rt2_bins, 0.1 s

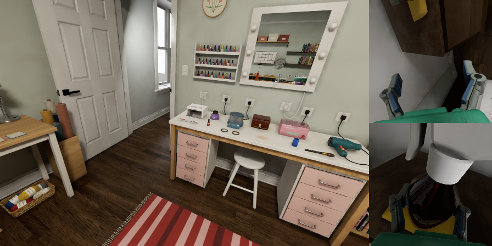R 690 85 1030, 87 27 -42, 30 -95 0, 81. L 525 306 1077, 70 1 -71, -71 -2 -70, 116. Base. Camera 2959 -289 1353, -82 -41 -40, -46 89 5

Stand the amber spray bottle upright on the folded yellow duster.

0 128 128 128 128 128 128 98 128 128 128 128 128 128 0 128 128 128
